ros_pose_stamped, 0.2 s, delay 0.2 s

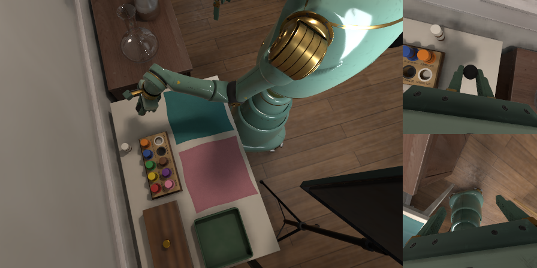R 391 -128 961, 0 0 -100, 0 -100 0, 110. L 455 453 936, 36 35 -86, 70 -71 0, 28. Base. Camera 81 637 1738, 13 -25 -96, -88 -48 0
right_pose: {position: {x: 0.3915, y: -0.1280, z: 0.9609}, orientation: {x: -1.000, y: 0.000, z: 0.001, w: 0.000}}
right_gripper: {position: 0.1100}
left_pose: {position: {x: 0.4546, y: 0.4534, z: 0.9358}, orientation: {x: -0.893, y: -0.366, z: -0.240, w: 0.099}}
left_gripper: {position: 0.0277}
base: {forward: 0.0000, left: 0.0000, turn_left: 0.000}

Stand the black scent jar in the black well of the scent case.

right_pose: {position: {x: 0.3916, y: -0.1281, z: 0.9609}, orientation: {x: -1.000, y: 0.000, z: 0.000, w: 0.000}}
left_pose: {position: {x: 0.3867, y: 0.4993, z: 0.9358}, orientation: {x: -0.893, y: -0.367, z: -0.239, w: 0.100}}
left_gripper: {position: 0.0198}
base: {forward: 0.0001, left: 0.0000, turn_left: 0.000}
